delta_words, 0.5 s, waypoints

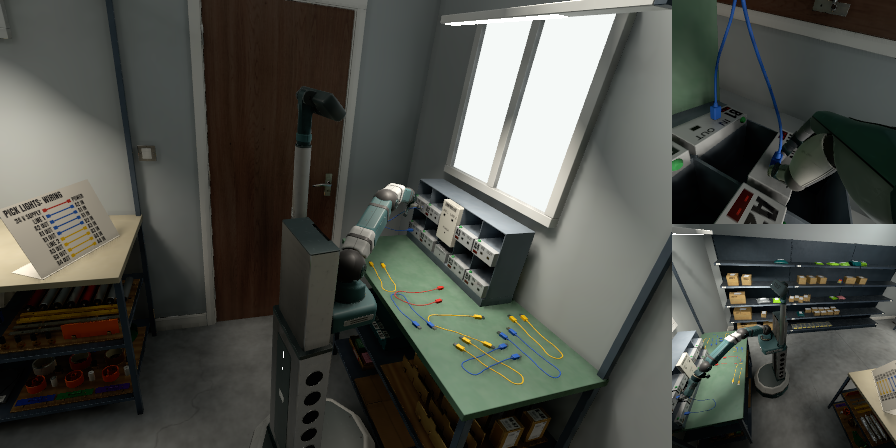R 513 688 1834, 81 47 34, -40 4 91, 3, tips 16 33 124, 16 57 126, 7 45 63. Base. Camera 918, 4 41 91, 100 -10 0

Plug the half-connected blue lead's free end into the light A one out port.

R left 1 up 1 near 2 tipaway 0 open 10t500492500i499510500m500499502 B500500501
